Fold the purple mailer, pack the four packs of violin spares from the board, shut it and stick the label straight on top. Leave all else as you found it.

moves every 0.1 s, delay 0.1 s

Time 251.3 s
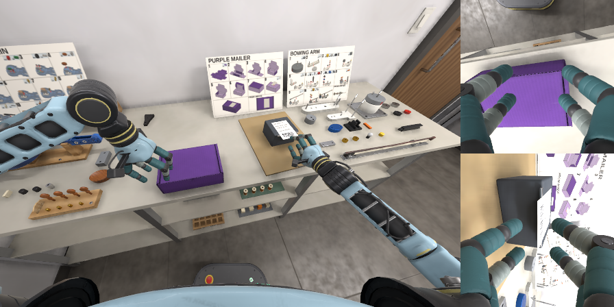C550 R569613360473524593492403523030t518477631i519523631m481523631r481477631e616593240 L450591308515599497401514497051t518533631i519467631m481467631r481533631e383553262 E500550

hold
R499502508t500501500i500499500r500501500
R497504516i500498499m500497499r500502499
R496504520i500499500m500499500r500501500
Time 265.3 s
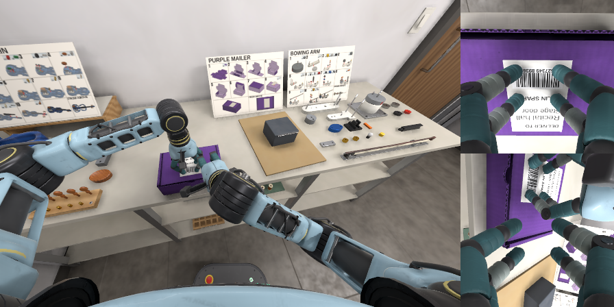C550 R486597315467565569471424558030t519477631i519523631m481523631r481477631e563610269 L465613329500600501403500477030t519523631i519477631m481477631r481523631e402561285 E500550

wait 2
L500507499
hold
R501499499 Lt499500500
Lm500500501
R501499499
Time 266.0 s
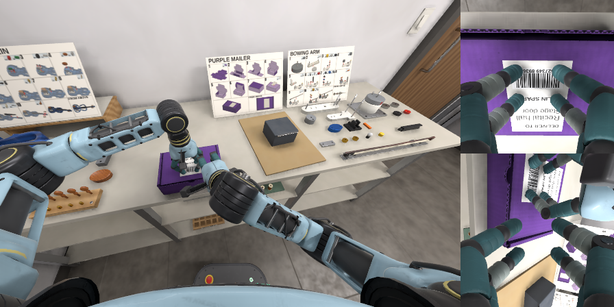C550 R486597315467565569471424558030t519477631i519523631m481523631r481477631e563610270 L465614330499600502403500477030t519523631i519477631m481477631r481523631e402562286 E500550

Lr500499501
Lm500499501
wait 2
L500495499t501506500i500494500m500493501r500505501
L499483497t501507500i500492500m500491501r500506501
L494469490499503498500t500508500i500491500m500488501r500510501
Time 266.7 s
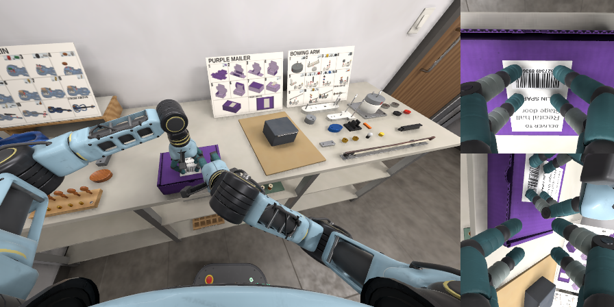C550 R486597315467565569471424558030t519477631i519523631m481523631r481477631e563610269 L465613329500600501403500477035t518526631i519475631m481475631r481524631e402561285 E500550

L486459479500505496500t500504500i500495500m500494500r500506500
L476455466500509494500t500503500i500497500e466480471
L468453457500512492500t500502500i500498500r500502499e459480459
L464452452500514492500
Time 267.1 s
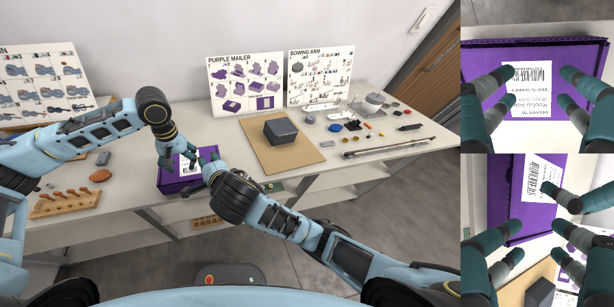C550 R486597315467565569471424558030t519477631i519523631m481523631r481477631e563610269 L460600322505600502401505484047t519532631i519468631m481467632r481532632e396557280 E500550

L464455453500514492500
L474467465500510494500r500501500
hold
L496493491
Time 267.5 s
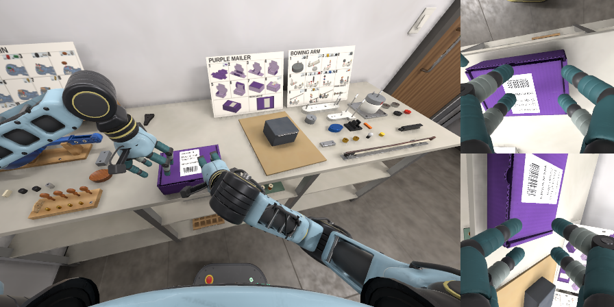C550 R487597315467565569471424558030t519477631i519523631m481523631r481477631e563610270 L450587309514599502401514497049t519533631i519467631m481467632r481533631e385552265 E500550

hold
L501499499
hold
hold
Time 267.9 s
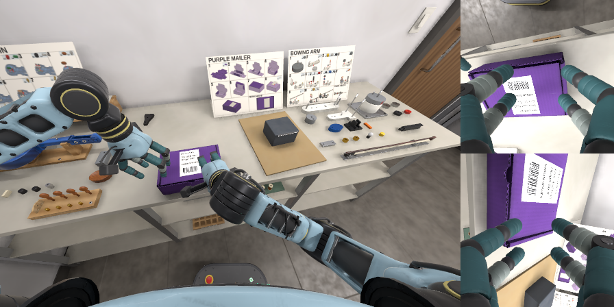C550 R487597315467565569471424558030t519477631i519523631m481523631r481477631e563610269 L449586308514599501401514498049t519533631i519467631m481467632r481533631e383551262 E500550

hold
L502499499
hold
hold
hold
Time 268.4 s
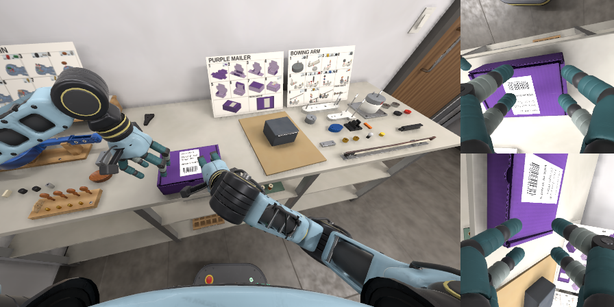C550 R487597315467565569471424558030t519477631i519523631m481523631r481477631e563610269 L450586308514599501401514498049t519533631i519467631m481467632r481533631e383551262 E500550

R495506495500502500500i500498500m500499500r500501500 L505505521500497502500i500501500m500501500r500499500
R490513491500504500500t500504499i500493498m500494499r500506499 L508510544499495503500t500496499i500506499m500506498r500494499
R485518488500506500500t500504500i500497500m500496500r500503500 L512515563499493505500t500495500i500505500m500505500r500495500
R484520488500507500500t500503500i500495499m500496499r500504499 L513518570500493505500t500495500i500505500m500505500r500495500
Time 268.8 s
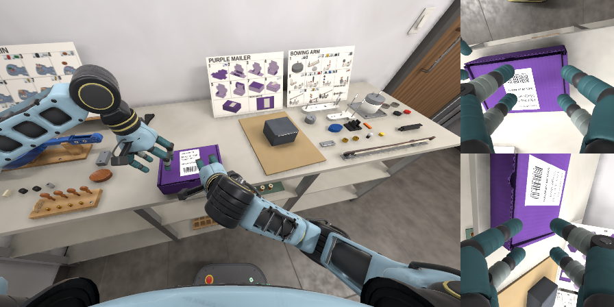C550 R485598314468565569472424558028t519477631i519521631m481522631r481478631e562610269 L450587313513599501401513496048t519532631i519468631m481468631r481532631e386552267 E500550

R484520487500507500500t500503501i500499501m500498501r500502501 L513518571501492506500t500496500i500504500m500504500r500496500
R484520486500507500500t500502499i500496499m500496499r500504499 L513518570501492506500t500495500i500505500m500505500r500495500e543500542
R484520485500507501500t500503500i500499500m500497500r500503500e487502491 L513517570501492506500t500495500i500505500m500505500r500495500
R484520486500507501500t500503499i500495499m500496499r500504499 L513517569502492506500t500495500i500505500m500505500r500495500
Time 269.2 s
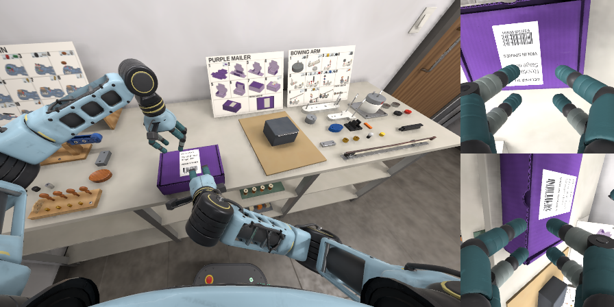C550 R479606309475565572477424561019t519482631i519517631m481518631r481483630e558612265 L454594339507600499401506486034t519525631i519475631m481475631r481525631e398554282 E500550

R484520486500507500500t500503501i500498501m500498501r500502501 L511520563502493505500t500495500i500505500m500505500r500495500
R484520487500507500500t500502499i500496499m500497499r500503499 L509524552502494505500t500499500i500501500m500502500r500499500
R486519490500506500500t500502501i500499501m500498501r500502501 L506529534t500496499i500506498m500507498r500494498
R488517494500505500500t500503499i500496499m500496499r500504499 L504532518502497502500t500499500i500502500m500502500r500498500
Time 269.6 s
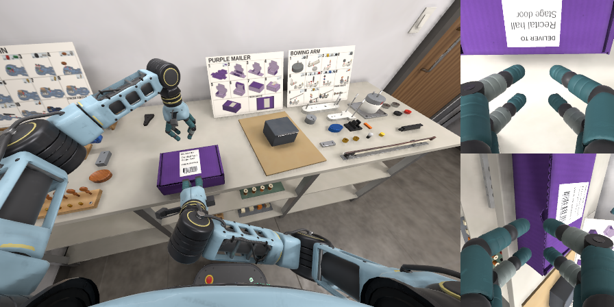C550 R474613305481565574483424562012t519485630i519514630m481515630r481486630e553613262 L457601359501600498402501479025t519521631i519479631m481479631r481521631e414553294 E500550

R492514498t500501501i500500501m500499501r500500501 L503536506t500497499i500504499m500504499r500496499
R495512502t500503499i500495499m500495499r500505499 L502537500t500495499i500508498m500508498r500492498
R497511505t500500501i500502501m500501501r500499501 L501535497t500499500i500501500m500501500r500499500
R499510507 L502529495t500501501i500497501m500497501r500502501
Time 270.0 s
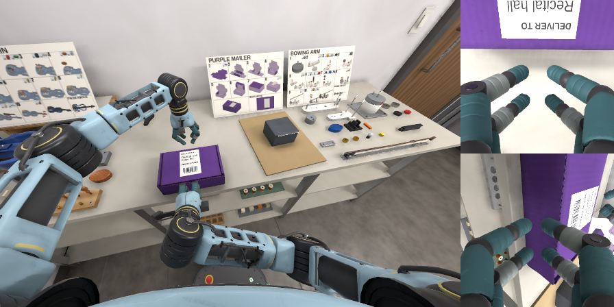C550 R471618305484565574485424563007t519487630i519511630m481511630r481488630e550613260 L457613362500600499403500477015t519517630i519485629m481485630r481515629e420558296 E500550

R499510507 L502520494t500503501i500495502
R500509507 L502511493
R499506507 L502504494
R500503507
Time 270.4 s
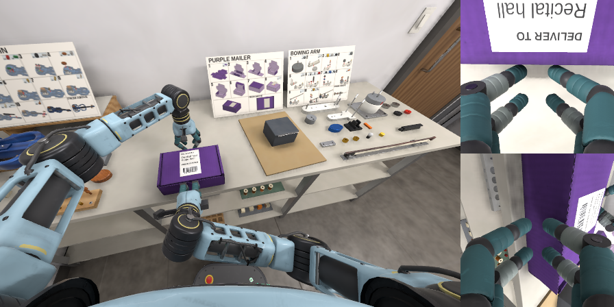C550 R470621308484565574485424563011t519487631i519513631m481513631r481487631e550613260 L458619360500600500403500477022t519519631i519481631m481482631r481518631e418562295 E500550

R499500507
R499500507
R499500507
R500500507
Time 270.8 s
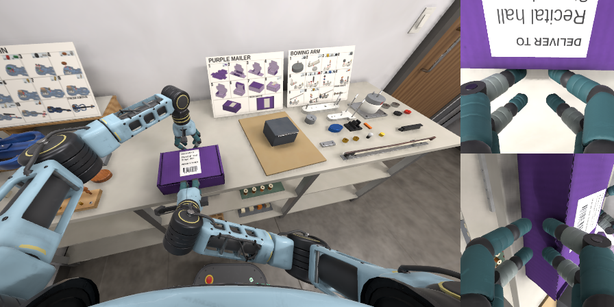C550 R470622310484565574485424563011t519487631i519514631m481513631r481487631e550613261 L458620360500600500403500477022t519519631i519481631m481481631r481519631e418562294 E500550

R500499507
R499499507
hold
R500500503m500503501
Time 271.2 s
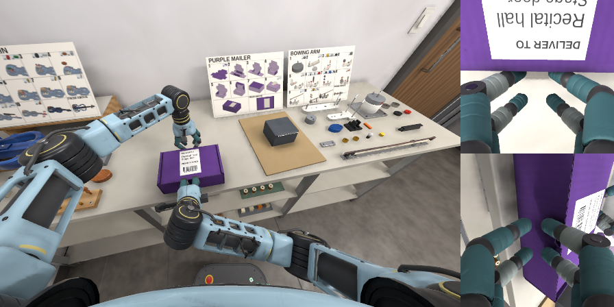C550 R469622312484565574485424563009t519487631i519512631m481512631r481487631e550612262 L458619360500600500403500477022t518519631i519481631m481481631r481519631e418562295 E500550

Ri500503501
Ri500504501m500504501
Rm500505501
hold
Ri500505502m500506502
hold
R501499498i500506502m500506502 L501498499
R502498494m500506502 L501496502t501500500
R503497491i500506502m500507502 L500494505t501500501
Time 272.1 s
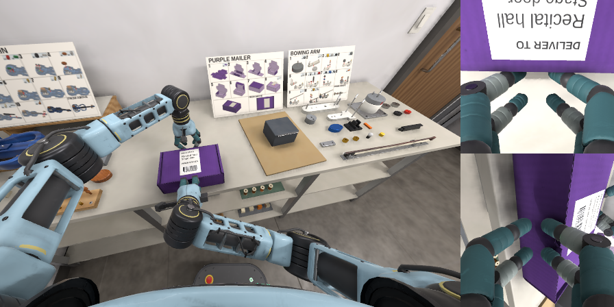C550 R469622313483565574485424563009t519487631i519512631m481512630r481487631e550612262 L458619360500600500403500477022t518519631i519481631m481481631r481519631e418562295 E500550

R504496487 L500492507
R504495486i500499500m500499500 L500486507
R504495486i500497499m500497499 L500476504t499500500
R507491490t500497500i500499499m500498499r500497500e504500501 L500465501
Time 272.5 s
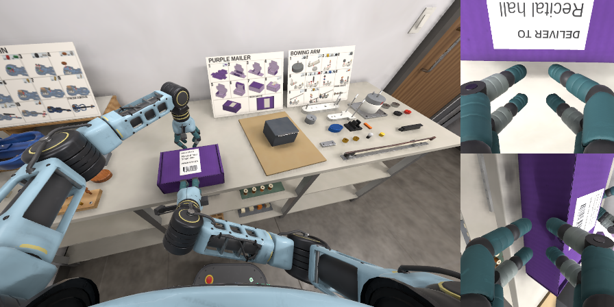C550 R470621309483565574485424563014t519487631i519517632m481518632r481487631e550613261 L457617362500600500403500477022t519519632i519481631m481481631r481519631e420561295 E500550

R514483495e508499505 L499456497
R522475501t500495500i500504500m500503500r500495500 L494454491t500502499i500498500m500498500r500502500
R527469505r500496500 L486455483
R529467507t500494500i500506500m500506500r500494500 L473461473t500505500i500495500m500495500r500505500
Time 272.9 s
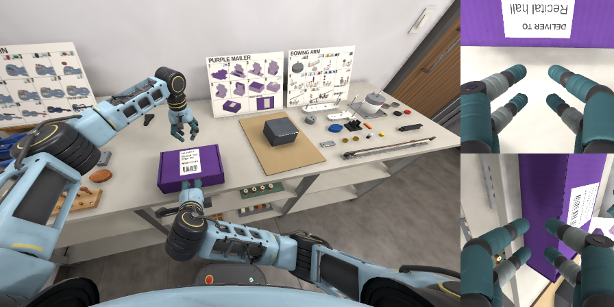C550 R474616307483565574485424563016t519484631i519516631m481516631r481484631e552613262 L457605362500600500403500477023t518519631i519481631m481481631r481519631e419556296 E500550

R530465508 L460466464t500504500e454488476
R530465508t500494500i500506500m500507500r500494500 L451471457t500506500i500494500m500494500r500507500
R531464509m500505500 L446473453m500495500
R531464509t500494500i500506500m500506500r500494500 L445474452t500506500i500493500m500493500r500507500
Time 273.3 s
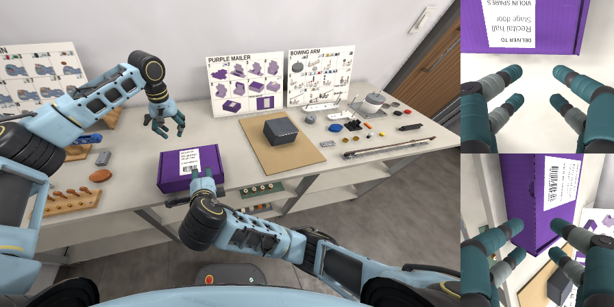C550 R483605310483565574485424563028t519478632i519522631m481522631r481478631e555612264 L446593352500600501403500477032t518524631i519476631m481476631r481524631e405551288 E500550

R531464509r500495500e507492513 L445474452i500495500
R526470507 L455479460
R517481504 L472486473
L488494487
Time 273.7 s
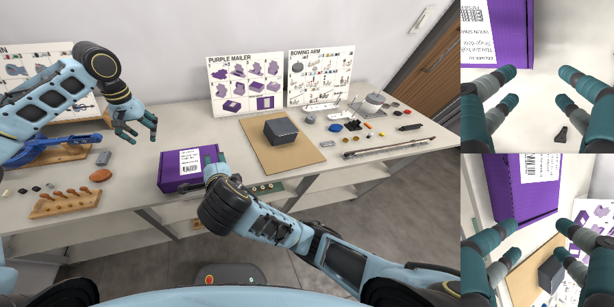C550 R492594314483565574485424563039t519472632i519527632m481527631r481473631e558610268 L429585338500600502403501477044t518530631i519470631m481470631r481530631e390550274 E500550

R504497501
hold
hold
hold
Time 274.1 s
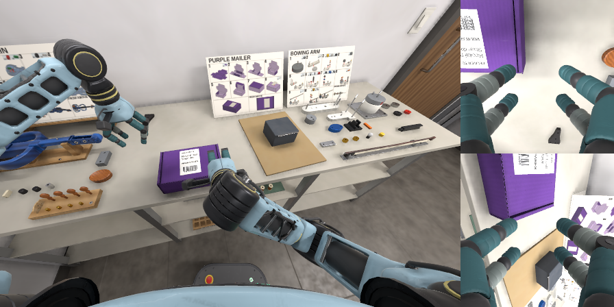C550 R494592314483565574485424563040t519472632i519528632m481528631r481472631e558610269 L425584334500600500403500477044t518530631i519470631m481469631r481530631e388549271 E500550

hold
hold
R501499498 L501499499
hold
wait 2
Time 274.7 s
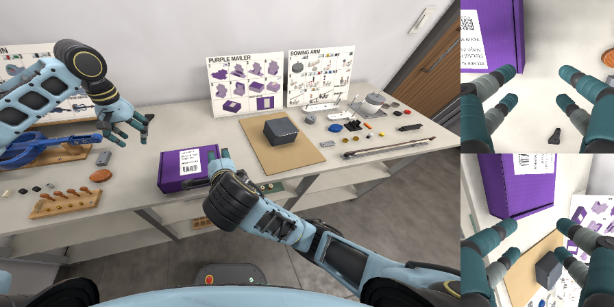C550 R494592314484565574485424563040t519472632i519528632m481528631r481472631e558610269 L425584334500600500403500477044t518530631i519470631m481469631r481530631e388549271 E500550

hold
hold
hold
hold
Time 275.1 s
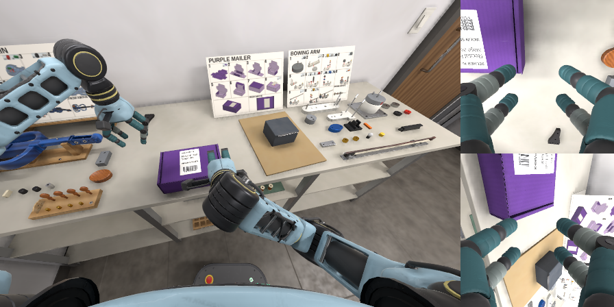C550 R494592314484565574485424563040t519472632i519528632m481528631r481472631e558610269 L425584334500600500403500477044t518530631i519470631m481469631r481530631e388549271 E500550

hold
hold
hold
hold
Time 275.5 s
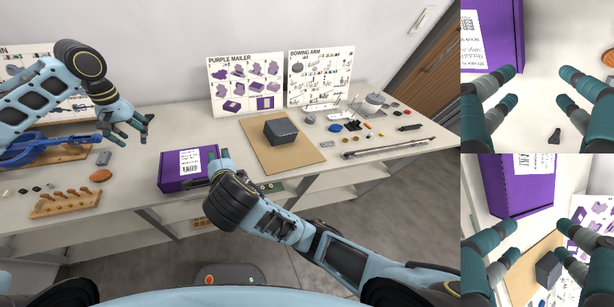C550 R494592314484565574485424563040t519472632i519528632m481528631r481472631e558610269 L425584334500600500403500477044t518530631i519470631m481469631r481530631e388549271 E500550

done
